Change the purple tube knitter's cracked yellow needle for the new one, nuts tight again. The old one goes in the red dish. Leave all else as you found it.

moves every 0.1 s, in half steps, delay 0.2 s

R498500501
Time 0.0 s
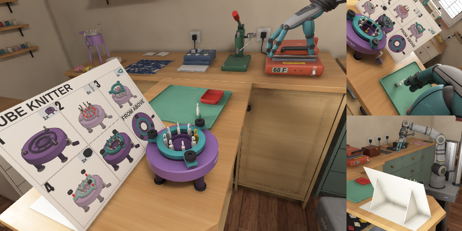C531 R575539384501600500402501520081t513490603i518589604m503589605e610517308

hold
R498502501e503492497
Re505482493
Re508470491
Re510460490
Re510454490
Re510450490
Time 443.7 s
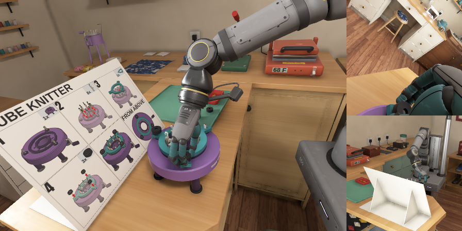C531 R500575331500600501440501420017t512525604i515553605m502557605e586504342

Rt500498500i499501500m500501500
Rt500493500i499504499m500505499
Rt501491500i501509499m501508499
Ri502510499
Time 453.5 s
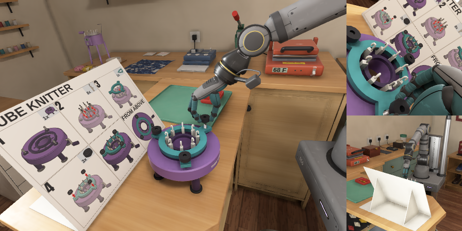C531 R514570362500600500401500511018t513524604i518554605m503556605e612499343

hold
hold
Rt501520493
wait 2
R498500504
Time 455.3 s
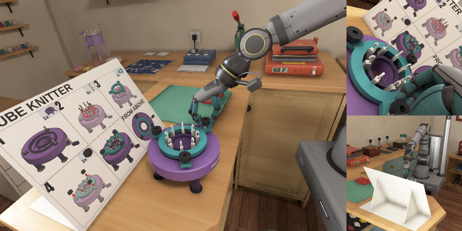C531 R514572361499600498401499510018t512524604i518554605m503556605e612499343

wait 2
R498502501
R497506500
R497510500
R497510500
hold
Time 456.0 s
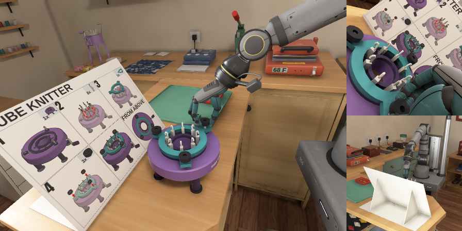C531 R514572361499600498401499510018t512524604i518554605m503556605e612499343

R498504501
hold
hold
R497502500503500497500
R497502500505504496500
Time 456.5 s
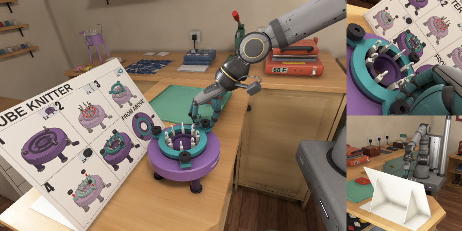C531 R514574361499600498401499510018t512524604i518554605m503556605e611499343

R497502500503522495500
R496502501502542496500
R496502501502558499500
R496502501500566500500
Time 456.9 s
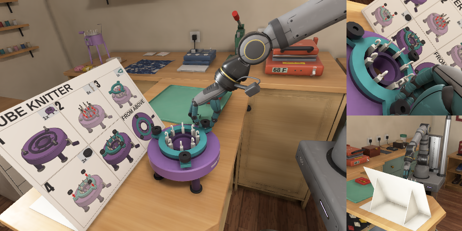C531 R514574361501600500401501516018t512524604i518554605m503557605e611499343

R497502503501570502500
R495502504501574502500
R495502504501586502500
R495502504501598502500
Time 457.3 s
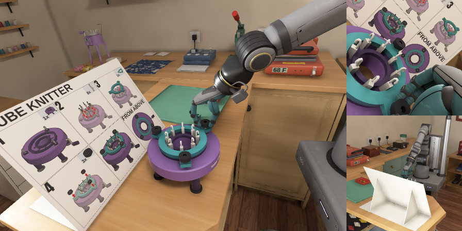C531 R513574361501600500413501550018t511525604i518554605m503557605e610499341

R495502504501608502500
R497502505501612502500
R497502505501614502500
R498502504501616502500
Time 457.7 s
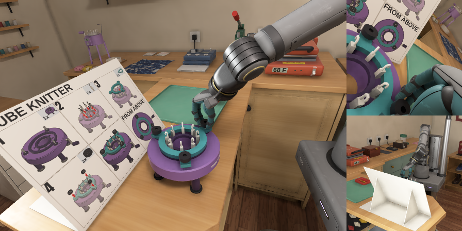C531 R512574361500600499451501587018t511525604i518554605m503557605e603500341

R499502506500616500500
R501502504500616500500
R501502504500614500500
R503502503502608499500
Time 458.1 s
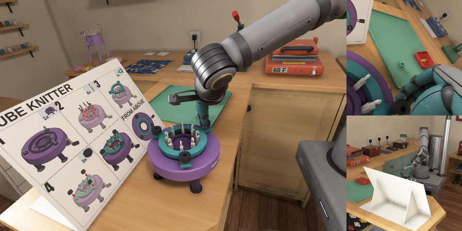C531 R512574362499600499513501599018t511525604i518554605m503557605e588503342

R501502502500578497500
Rt504519493m501491497
R503502500500518500500
hold
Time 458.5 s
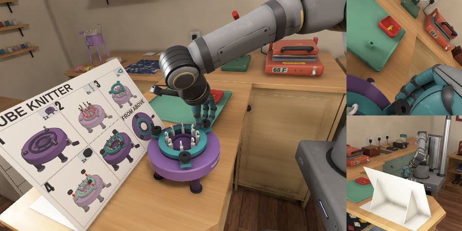C531 R512574363499600500562500578018t511525604i518554605m503557605e575509344

hold
R500502500
Rt501510498i499494499m500496499
Rt499500500i500499500m500500501
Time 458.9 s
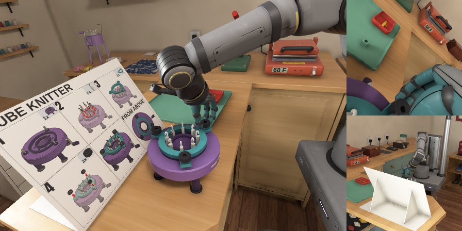C531 R513574363499600500566500575020t512523604i518555605m503557605e574510344

Rt500499500i500501500m500501500
Rt500499500i500501500m500502500
Rt500498500i500502500m500502500
Rt500497500i500503500m500503500
Rt500492500i500507500m500506500
Rt501494500i500508500m500505500
Ri500505500m500502500
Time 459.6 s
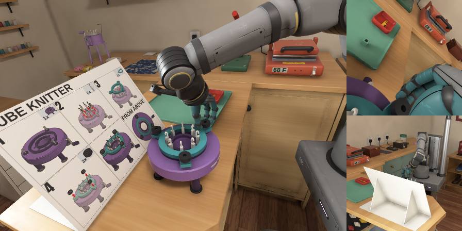C531 R513574363499600500566501575026t512521604i518558605m503560605e574511344

hold
R501498502
R503496500
R503496500499476498500
R501498502499434498500
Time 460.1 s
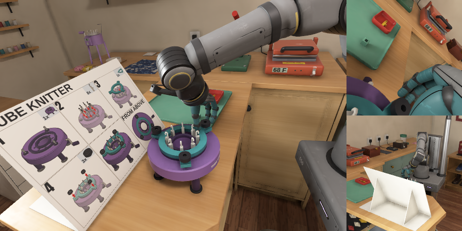C531 R513574363499600500566501575035t513516604i518564605m503563605e574510344

R500500500500394500500
R502498499500370500500
R502498499500362500500
R502498499502360499500
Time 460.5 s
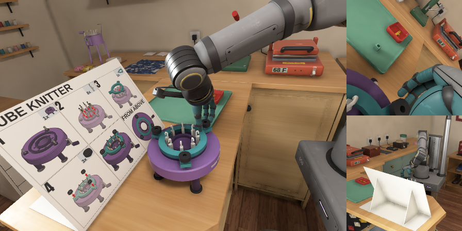C531 R513574363499600499542501591035t513516604i518564605m503563605e580507343

R502500499502358499500
R503500497500358500500
R502498499500364500500
R502498499500376503500
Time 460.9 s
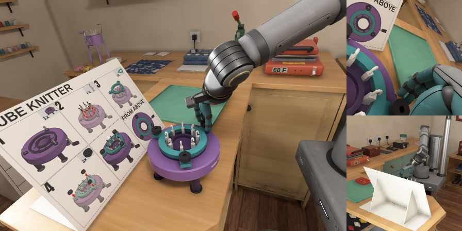C531 R513574362501600499466501594035t513516604i518564605m503563605e598500341

R500496503500390503500
R498496504500400503500
R497496505500414503500
R495496504500442503500
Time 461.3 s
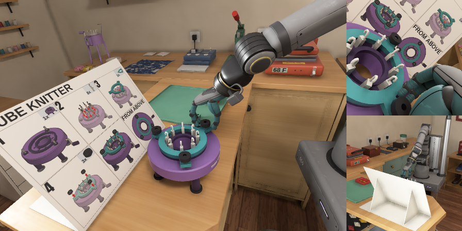C531 R514574361502600499412502548035t513516604i518564605m503563605e610499341

R497496503
hold
hold
hold
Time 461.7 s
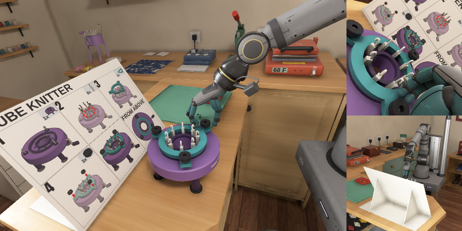C531 R514574361501600500401501512035t513516604i518564605m503563605e611499343

Rt500502500i500499500m501498500
Rt500506500i500495500m501495500
Rm500495500
Rt500505500i500495500m500495500
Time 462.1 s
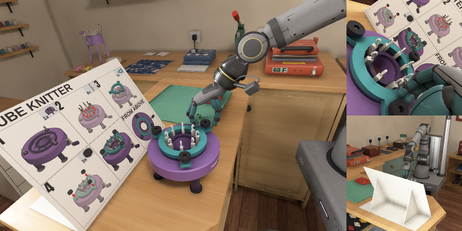C531 R514574361501600500401501511034t513516604i518563605m503562605e611499343

Rt500504500i500495500m500495500
Rt500501500i500495500m500495500
Rt500499500i500495500m500499500
R498500501500514500500t500505499i499498499m500498499
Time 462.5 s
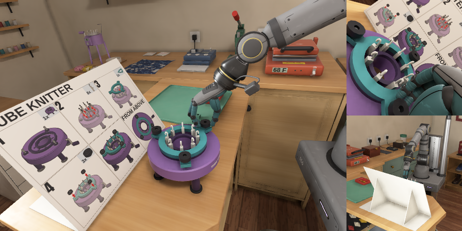C531 R514574361501600500401501511023t513521605i518557605m503557606e611499343

R498500501500536500500t501514497i499494498m500496498
R500500503500556500500t502518495i499491497m500494498
R498500501500566500500t502514496i500492498
R498500501501568502500t502514496i500491498m500493498
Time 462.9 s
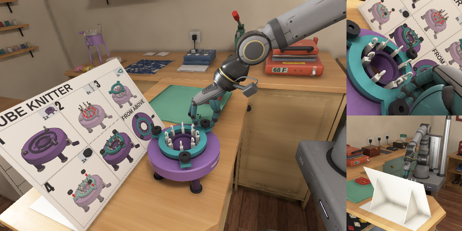C531 R514574361501600500402501521021t512522604i518556605m503556605e611499342

R497500503501570502500t502514496
R497500503501580502500t502516495i499489497m501492497
R497500503500594503500t502518494i499488496
R498500504500606503500t502519494i499487496m501492497
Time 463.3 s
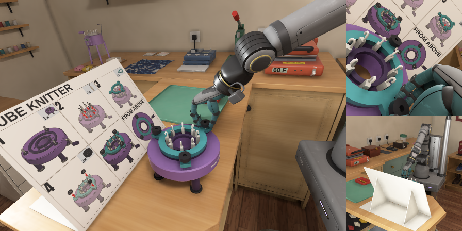C531 R513574361501600500417501556020t513523604i518556605m503556606e610499340

R498500504501612502500
R498500504501614502500
R500500503501614502500e407522504
R500500503501614502500
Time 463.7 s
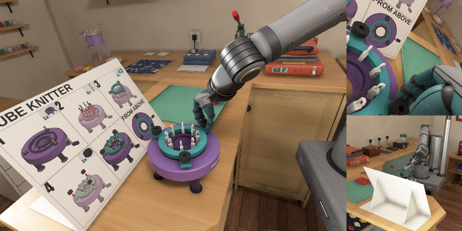C531 R513574362500600499461501592020t512523604i519555605m503556605e601500341

R500500503500614500500
R501500502500614500500
R501500502500612500500
R501500502502588499500
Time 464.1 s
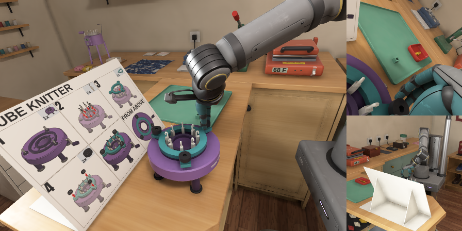C531 R513574363499600499524501597019t512523604i519555605m503556605e586504342

R501500502502554499500
Rt503519494i498489497
Rt503514496i498493498m500494498
hold
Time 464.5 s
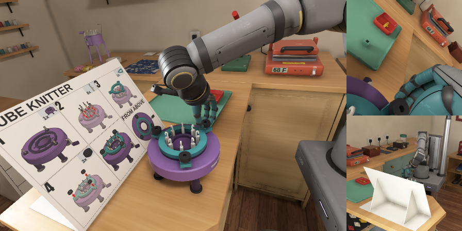C531 R513574363499600500565500576019t512523604i519555605m503556605e575510343

Ri499492497
Rt501514496
Rt501512497i499492498m501495499
Rt500506499i499496500m501498500
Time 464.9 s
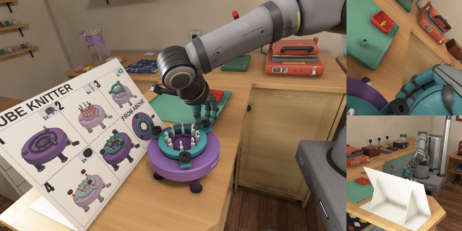C531 R513574363499600501566500575021t513522605i518556606m503556606e574510343

Rt500499500i500500501m500501500
Rt500499500i500501500
Rt500499500i500502500m500502500
Rt500498500i500502500m500502500
Rt500496500i500504500m500504500
Rt500494500i500506500m500506500
hold
Ri500503500
Rt499499500
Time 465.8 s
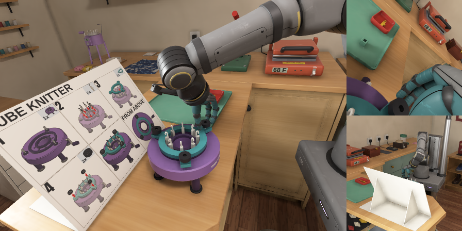C531 R513574363499600501566500575030t513518605i518561606m503561606e574510343

hold
R498500501498498501500
R498500501498468501500
R500500500499426498500
R500498500500388500500
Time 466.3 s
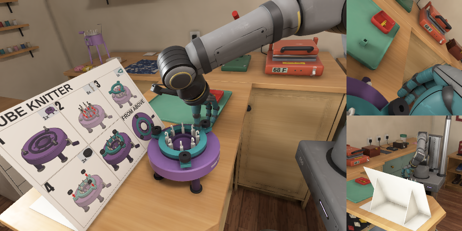C531 R513574363499600500565501576036t513515605i518564606m503564606e574510343

R499498498502368499500
R499498498500360500500
R500500497502358499500
R502500499500358500500
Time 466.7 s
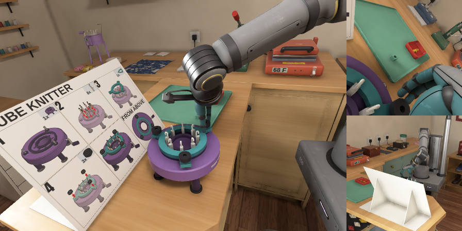C531 R513574363499600499511501599036t512515605i518564606m503564606e585504342

R502500499500358500500
R503498500500366500500
R503496500500378503500
R500496503500392503500
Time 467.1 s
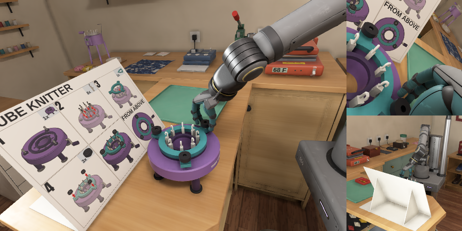C531 R513574362502600499437502577036t512515605i518564606m503564606e602500341

R498496504500402503500
R497496505500420503500
R497496505501448504500
hold
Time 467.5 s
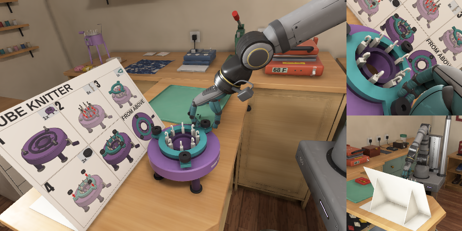C531 R514574361502600500404502526036t512515605i518564606m503564606e610499342

hold
hold
hold
hold
